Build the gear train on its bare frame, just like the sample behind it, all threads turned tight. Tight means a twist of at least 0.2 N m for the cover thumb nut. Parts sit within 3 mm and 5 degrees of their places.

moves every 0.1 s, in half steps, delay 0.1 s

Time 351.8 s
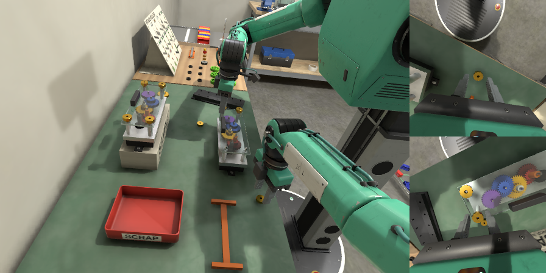C538 R528616440500600501479501402036e549570529 L553631354501600500528500404042e570555266

R502498498500394500500e482466505
R500498500500396500500
R502500500500396498500
R502498500500396498500
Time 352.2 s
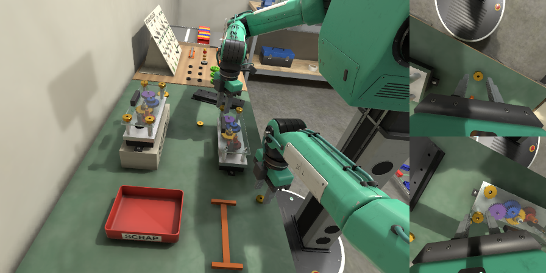C538 R528616440500600500561501421036e546563531 L553631354501600500528500404042e570555266

R500498500500396500500
R502498502500394500500
R502498502500394500500e484466502
R502498504500396500500e484464502
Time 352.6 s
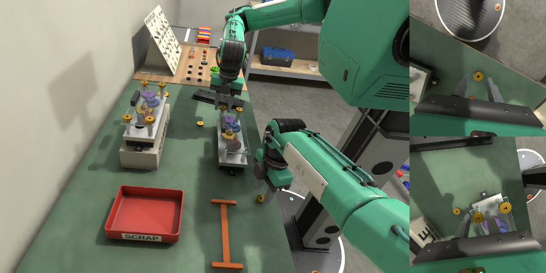C538 R528616440500600500599500487036e543558531 L553631354501600500528500404042e570555266

R502498504500396500500
R502498502500396500500
R504498500500396500500
R504500500500394500500
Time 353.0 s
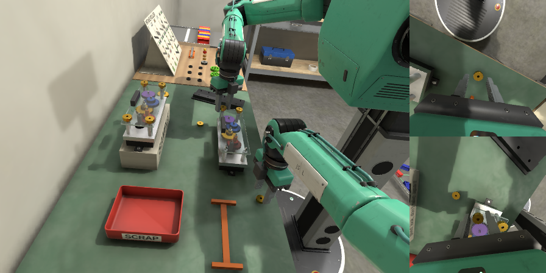C538 R528616440500600500580500559036e540551531 L553631354501600500528500404042e570555266

R502498500500394500500
R502498500500394500500e486468494
R502498500500396500500e486466494
R500498500500396500500
